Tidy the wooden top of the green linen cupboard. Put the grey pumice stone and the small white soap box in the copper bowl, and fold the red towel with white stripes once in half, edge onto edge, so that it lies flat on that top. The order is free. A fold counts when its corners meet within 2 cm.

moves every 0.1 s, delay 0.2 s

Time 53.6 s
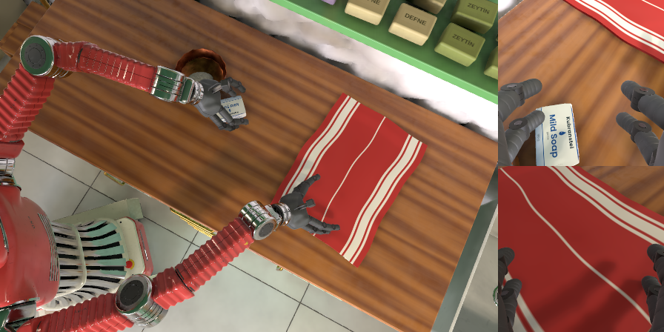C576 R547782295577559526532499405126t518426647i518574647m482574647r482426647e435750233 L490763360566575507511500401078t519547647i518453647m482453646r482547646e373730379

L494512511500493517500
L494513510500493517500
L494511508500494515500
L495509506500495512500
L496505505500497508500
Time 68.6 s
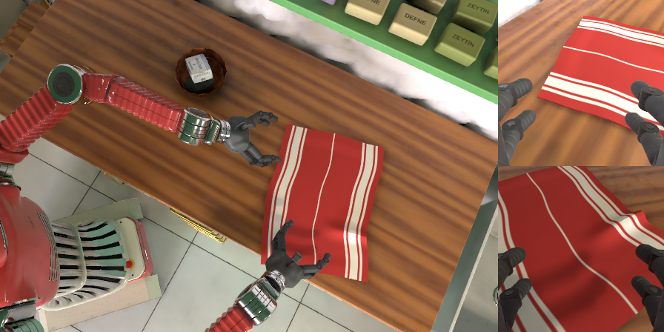C576 R533773267556558559574496433106t518439647i518561647m482561647r482439647e435748184 L515765334581558504506499400101t519559647i518442647m482441647r482558647e390736361

R464493486483486484500t500506500i500489500m500490500r500510500e484493469 L527516480500500498500i500492500m500492500r500508500
R467497487483486484500t500507500i500489500m500490500r500511500e484494472 L521524490t500505500
R467498489483486483500t500508500i500489500m500490500r500511500 L515525496m500499500
R464502486482486483500t500508500i500489500m500489500r500511500 L510521499
R463508484482486484500t500508500i500489500m500489500r500511500 L506515500
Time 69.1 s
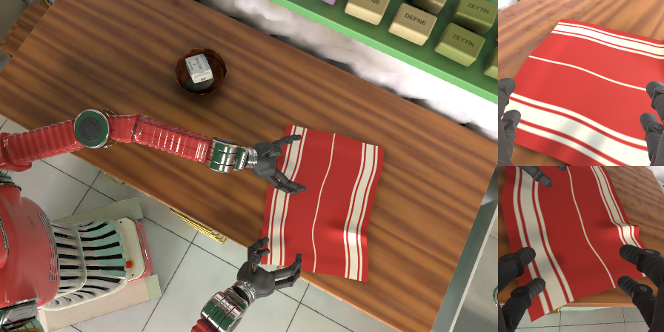C576 R515768259560558555579451464077t518450647i518543647m482545647r482456647e424742164 L532776321582557505506500400126t519574647i518426647m482426647r482574647e403751336

R462514484483486484500t500508500i500495500m500489500r500506500 L503507501
R461518485483486484500t500509500i500495500m500495500r500505500e480509471
R462522485483486484500t500510499i500496499m500496499r500504499e481511474
R465523486484487485500t500501499i500497499m500497499r500503499e482514476
R470521487485488486500t500510498i500483496m500482496r500518496
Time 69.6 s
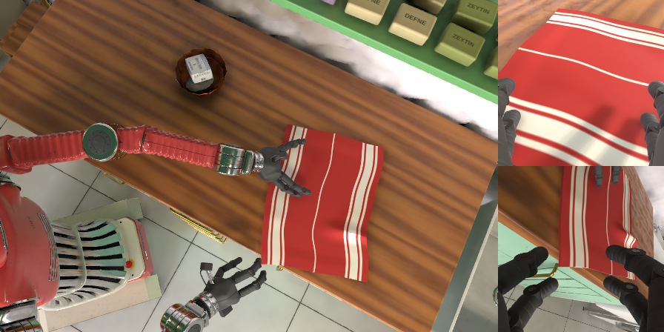C576 R494775250565555552563422504052t518463647i518532647m482531647r482468647e414746148 L534782321582557505506500400126t519574647i518426647m482426647r482574647e404755332

R476515489488491489500t500502500i500499500m500499500r500501500 L499498500
R482509493492494493500t500504501
R488504496496496496500
R495501499
hold
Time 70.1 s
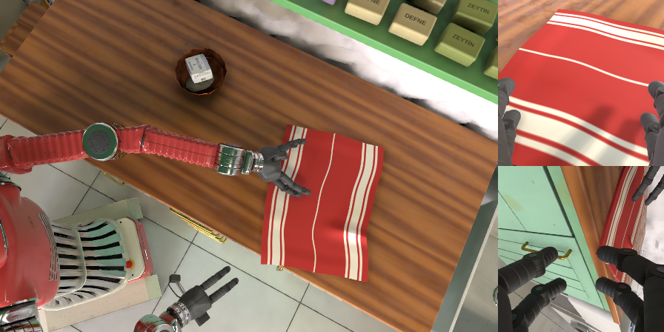C576 R482784245567553552543415531040t518470646i518525646m482525646r482474646e408752140 L534782321582557505506500400126t519574647i518426647m482426647r482574647e404755333

Rm500501500
hold
L499499500
L498501500
L498504500
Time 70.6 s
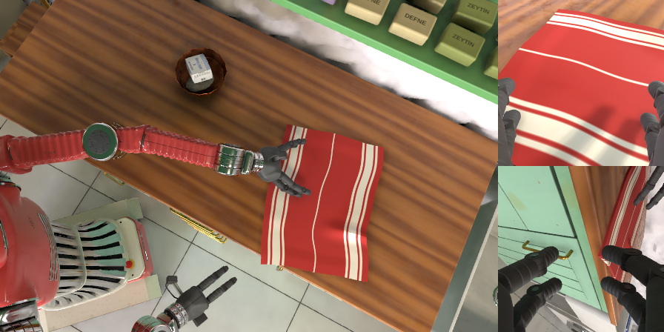C576 R481785244567553552541415533042t518471647i518528646m482529646r482471646e407753140 L534782321582557505506500400126t519574647i518426647m482426647r482574647e404755333

L498504500
L499504500
L499504500
L499498500500500500500
hold
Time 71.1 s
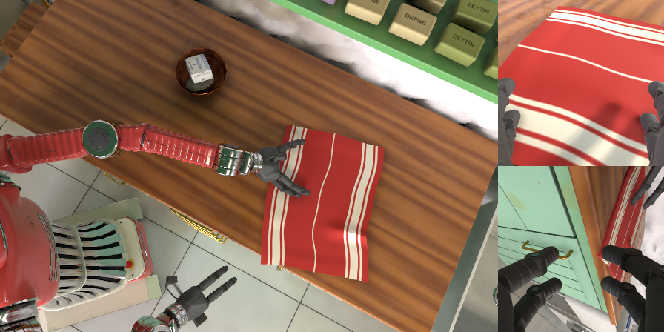C576 R481784244567553552541415532042t518471647i518528646m482529646r482471646e407753140 L534784322583556505506500400126t519574647i518426647m482426647r482574647e404755335

hold
L499499500r500501500
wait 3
L494500501500497500500
L486500502500494500500m500499500
L478501504500491501500m500499499
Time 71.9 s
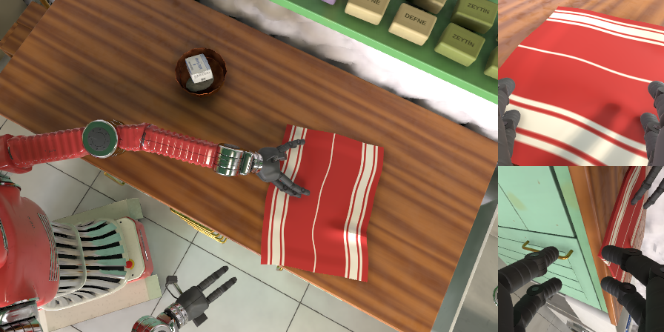C576 R481784244567553552541415532042t518471647i518528646m482529646r482471646e407753140 L534783322583556505506500400126t519574647i518426647m482426647r482574647e404755335

L474501505500488501500r500499500
L472502505500487500500
L471502505499487500500
L471502504499487501500r500498500
L471502502500487502500
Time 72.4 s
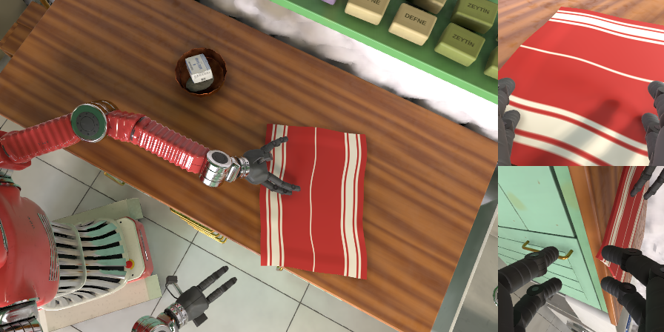C576 R481784244567553552541415532042t518471647i518528646m482529646r482471646e407753140 L523784324581556520524500403126t519574647i518426647m482426646r482575646e399744345

L470502500500487501500
L470502498499486501500r500498501
L471502496499486501500
L471502494500487501500
L472502494500488501500
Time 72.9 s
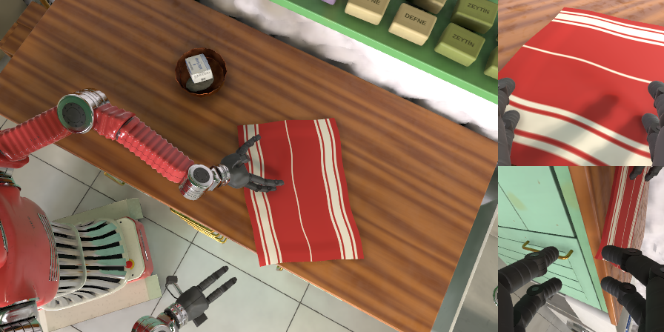C576 R481784244567553552541415532042t518471647i518528646m482529646r482471646e407753140 L508784326574556538546499411126t519574647i518426647m482426646r482575646e395736347

L474502495499488501500m500500501
L479502496499490501500r500497502
L486502497500493501500
L492502498
L496502498
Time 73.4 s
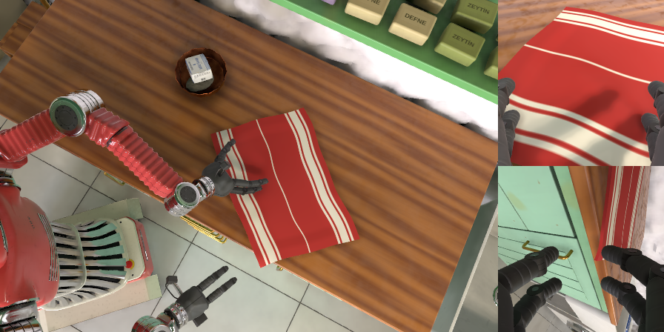C576 R481784244567553552541415532042t518471647i518528646m482529646r482471646e407753140 L494784324564556552563500423126t519574647i518426647m482426647r482575646e394731343

L498502499499499500500r500496501
Lm500499499
Lr500496501
L498502499
L491502497499497501500
L481502495499494501500
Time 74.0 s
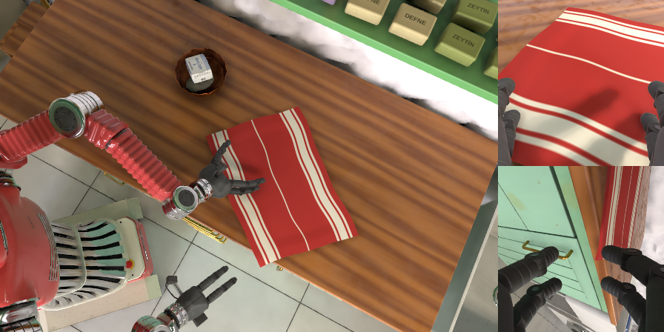C576 R481785244567553552541415532042t518471647i518528646m482529646r482471646e407753140 L492784324562556555566500425126t519574647i518426647m482426647r482574646e394731343

L474502493500492501500
L471502492500491500500
L470501492499490500500
L469501492499490501500
L474502493499491501500
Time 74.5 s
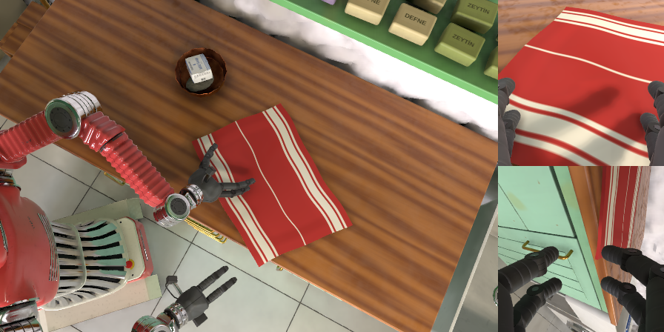C576 R481784244567553552541415532042t518471647i518528646m482529646r482471646e407753140 L483784322556556561574500432126t519574647i518426647m482426647r482574647e393728341

L481502495499493501500
L488501497
Lm500498499
Lr500498501
hold
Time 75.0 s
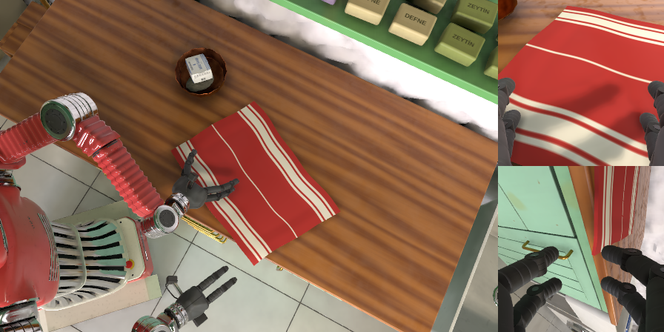C576 R481785244567553552541415532042t518471647i518528646m482529646r482471646e407753140 L471784319547557567582500443126t519574647i518426647m482427647r482573647e392725339

hold
L500502497
L502502495
L503502493m500499500r500499501
L504502492r500501500
L503502494m500502502r500503499
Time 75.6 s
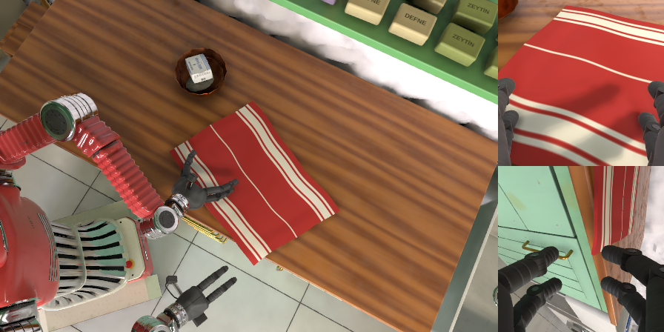C576 R481784244567553552541415532042t518471647i518528646m482529646r482471646e407753140 L471784319547557567582499443126t519574647i518426647m482424646r482571648e392726338

Lm500504502
Lr500505498
Lm500506502r500505498
Lm500506502r500505498
Lm500506502
L500500498m500506502r500504498
L500489497m500506502
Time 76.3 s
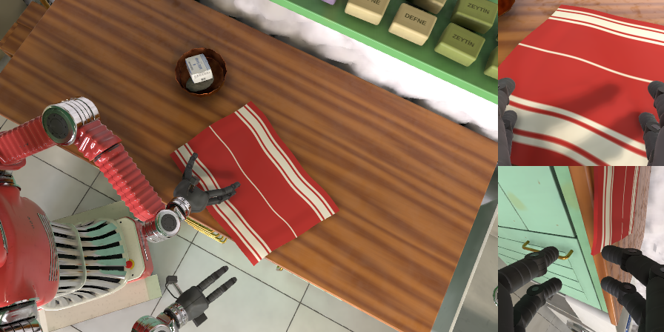C576 R481785244567553552541415532042t518471647i518528646m482529646r482471646e407753140 L472784317547557567582499443126t519574647i518426647m482424646r482573647e393726337

L499475497500500500500
L496463498m500501501r500500499
L492461502m500498500r500498501
L486465515499502501500m500497499
L479473530498504503500
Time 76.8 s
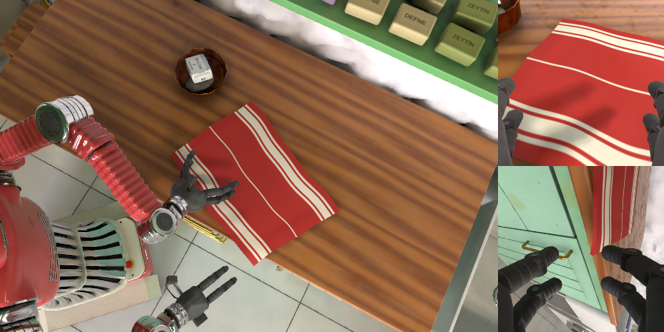C576 R481784244567553552541415532042t518471647i518528646m482529646r482471646e407753140 L471773316547557567582500443126t519574647i518426647m482428648r482576645e391723336

L473480540497504503500
R500499501 L471486543497505503500
R506502507 L472488545497505503500e464492549
R512505514 L473488546497504503500
R516508517 L472489544497504503500
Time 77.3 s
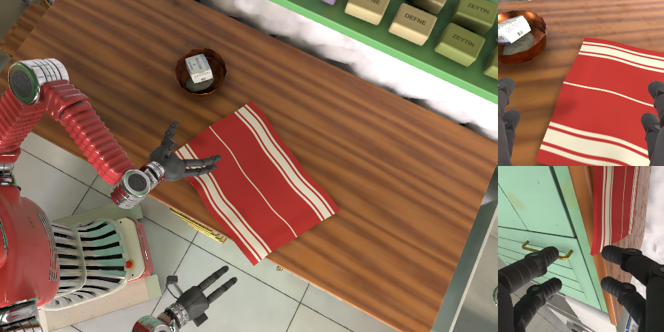C576 R481785245567553552542415532042t518471647i518528646m482529646r482471646e407753140 L459761334549562561577501437126t519574647i518426647m482426647r482575646e377715356

R518509517 L472490542497505504500
R517508516 L473489542497505504500
R515506514500499500500 L474488543497504503500e465519541
R513503511 L474488544497504503500e465522538
R511501509 L474489545497504503500e465526536
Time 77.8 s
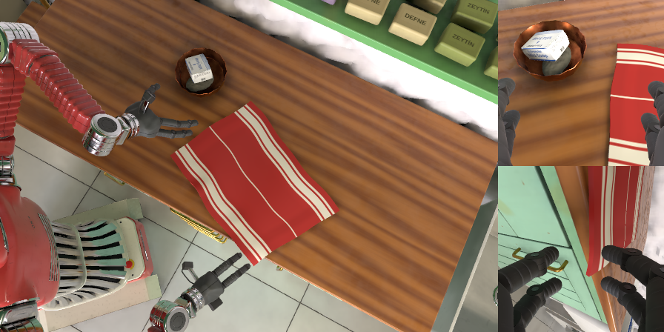C576 R491790254567553552542415533042t518471647i518528646m482529646r482471646e416751149 L445756358551568552571501430126t519574647i518426647m482426647r482574646e356716381

R510500509 L472488546497504503500e466529532
R511499509 L473489546497504504500
R510500508 L476490543497505504500
R508499506 L480490537498504502500
R504499504 L482492529498503502500e483520512
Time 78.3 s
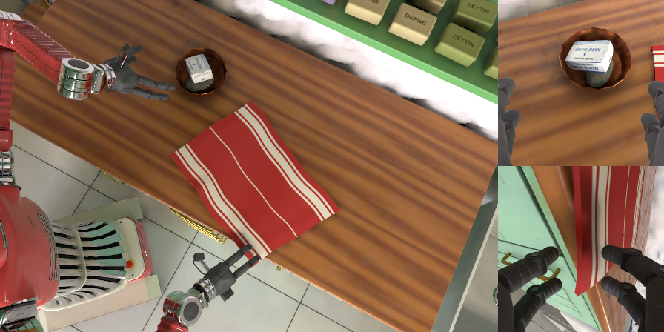C576 R497791259566553553542415533042t518471647i518528646m482529646r482471646e421749155 L431751383551574543564501424126t519574647i518426647m482426647r482574646e337730400

Re501495504 L486495522499502502500
L491497514499501501500
L493496507
L496497502500500500500
hold
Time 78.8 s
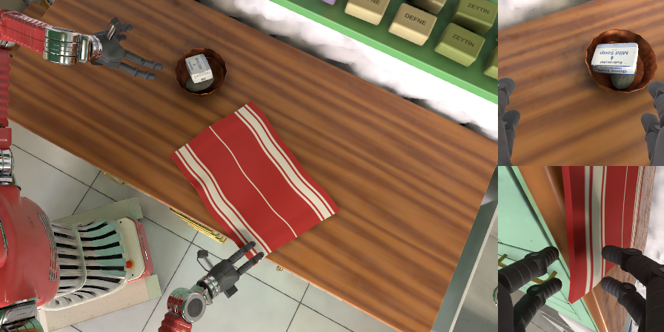C576 R499791261566553553541415533042t518471647i518528646m482529646r482471646e423748158 L424749395551577538560500420126t519574647i518426647m482426647r482574646e327739405

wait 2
R500496499t500504500i500497500m500497500r500503500
R500493499t500506500i500496500m500495500r500505500
R500491500t500506500i500496500
R499491500t500506500i500496500m500495500r500504500
R499492500t500506500i500496500m500495500r500504500
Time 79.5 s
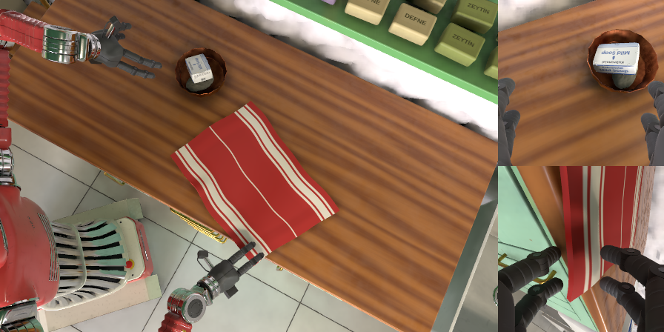C576 R499790261566553553541415533036t518474647i518526646m482527646r482473646e423747158 L423748396551577539561500420126t519574647i518426647m482426647r482574646e327739406

R499493499t500506499i500496500m500495500r500504500
Rt500507499i500496500m500495500r500504500
Rt500506499i500496500m500495500r500504500
Rt500506499i500496500m500495500r500504500
R500497500t500506499i500496500m500495500r500504500
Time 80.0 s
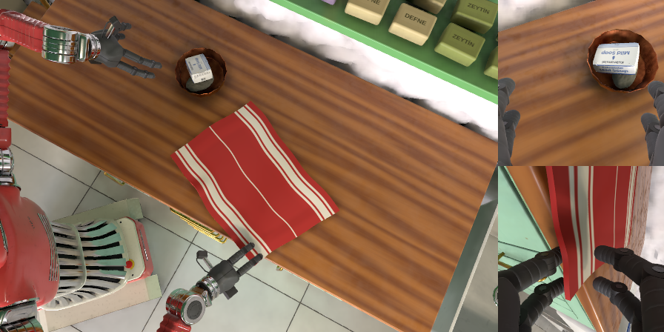C576 R499787260566553553541415533024t518481647i518521646m482519646r482479646e422746158 L423748396551577539561500420126t519574647i518426647m482426647r482574646e327739406

R503496498t500506499i500496500m500495500r500504500
R505496495t500506499i500496500m500495500r500504500
R506498493t500506499i500496500m500495500r500504500
R505499493t500505500i500496500m500495500r500504500
R502499495t500504500i500496500m500495500r500504500
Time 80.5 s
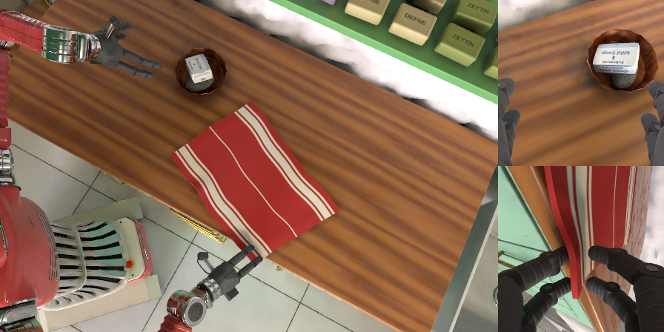C576 R500787259566553553541415533013t518486647i518515646m482512647r482485646e422746157 L423748396551577539561500420126t519574647i518426647m482426647r482574646e327739406

R500499498t500504500i500496500m500495500r500505500
Rt500505500i500496500m500495500r500505500
Rt500505500i500495500m500494499r500506500
Rt500506500i500494500m500492499r500507500
Rt500507499i500493499m500495499r500508499
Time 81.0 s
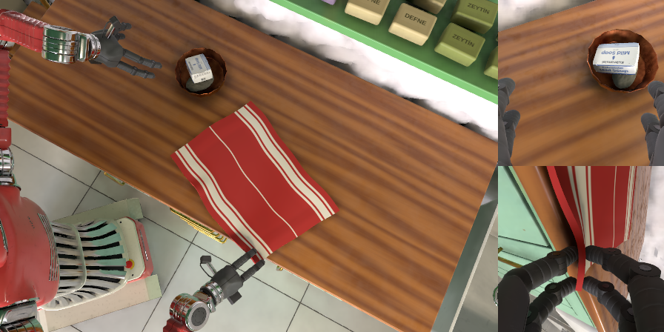C576 R502787257566553553541415533003t518492647i518510647m482508648r482489647e421747156 L423748396551577539561500420126t519574647i518426647m482426647r482574646e327739406

Rt500505498i500494498m500493497r500507497
Rt500520490i500474487m500472485r500527486
Rt500531480i500459472m500457469r500542471
Rt500537474i500452461m500450458r500549460
hold
Rm500453460
Rt501534475i500454464m500457463r500545463
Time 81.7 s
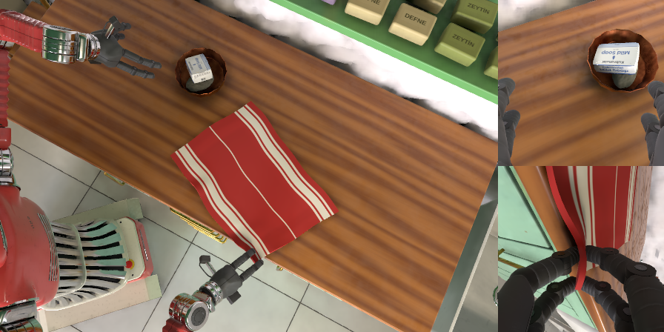C576 R501787257566553553542415533000t518496647i518508647m482501646r482494647e421747156 L423748396551577539561500420126t519574647i518426647m482426647r482574646e327739406

hold
hold
hold
Rm500457462r500546462
hold
Ri500455464
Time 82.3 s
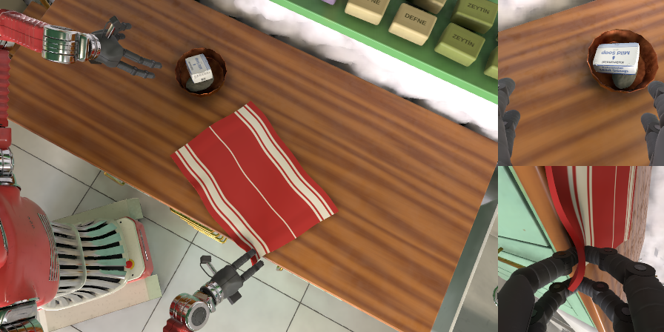C576 R502787257566553553541415533000t518496647i518507646m482502646r482493647e421747156 L423748396551577539561500420126t519574647i518426647m482426647r482574646e327739406

hold
hold
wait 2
R501499497
R504500495
R505501493
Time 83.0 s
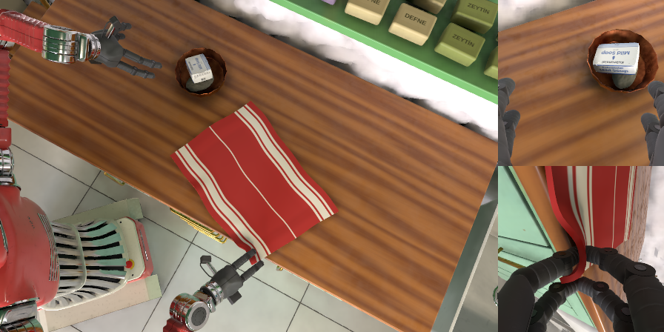C576 R502787257566553553541415533000t518496647i518507647m482502646r482493647e421747156 L423748396551577539561500420126t519574647i518426647m482426647r482574646e327739406

R505501493
hold
R500499498
L499498500
hold
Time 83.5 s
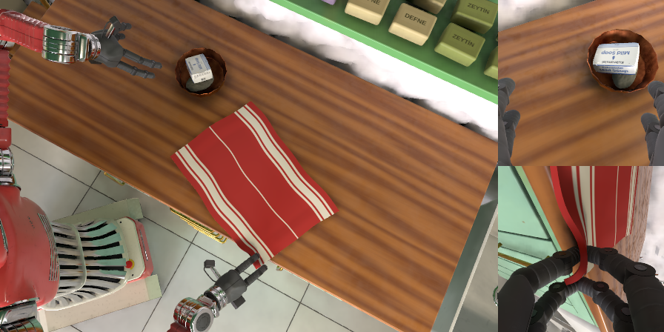C576 R504788255566553553541415533000t518496647i518507647m482502646r482493647e421748155 L423748396551577539561500420126t519574647i518426647m482426647r482574646e327739406

Rt501533476i500455464m500457463r500546462
R499499500500501500500t501520486i500468478m500471478r500533477
R499500500499501499500t500493497i500499495m500503495r500501494
R499502500t500474500i500523500m500528500r500477499
R499504500t501473500i500526500m500530501r500474500
R499504499t501477500i500525501
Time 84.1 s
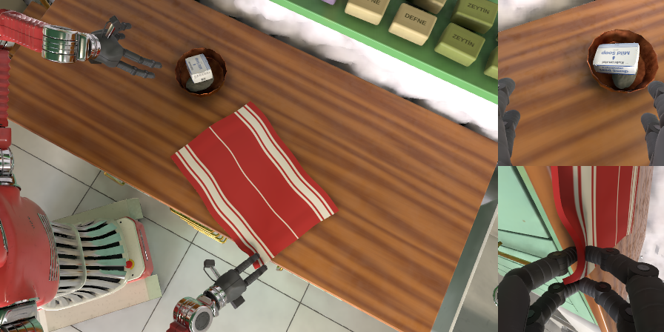C576 R504789254567553552541415533003t518490646i518509645m482505644r482492645e421748155 L423748396551577539561500420126t519574647i518426647m482426647r482574646e327739406

R499503499t500492500i500511501
R499503500t500499500i500503500m500504500
R499503500t500502500i500499500
R499503500
R499502500t500501500i500499500
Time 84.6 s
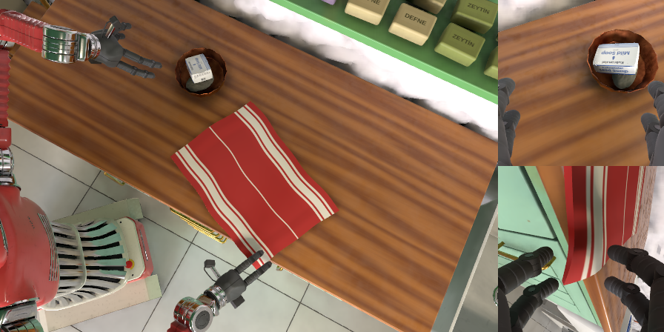C576 R504792254567553552541415533053t519466647i518534647m482533646r482467646e421749155 L423748396551577539561500420126t519574647i518426647m482426647r482574646e327739406

hold
R498498500
R495498504
R492498508
R490499511e503496506
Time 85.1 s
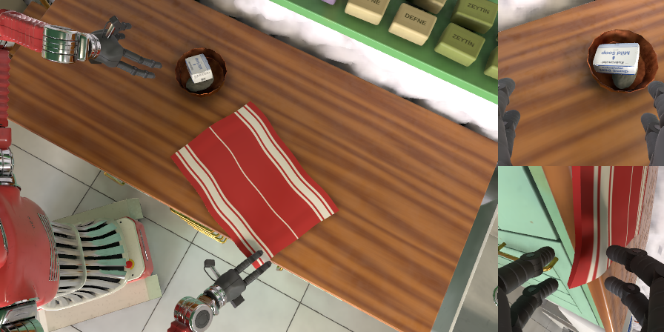C576 R503793255567553552541415533050t519467646i518533646m482533646r482467646e421750155 L423748396551577539561500420126t519574647i518426647m482426647r482574646e327739406

R491499511
R494498506
hold
hold
hold
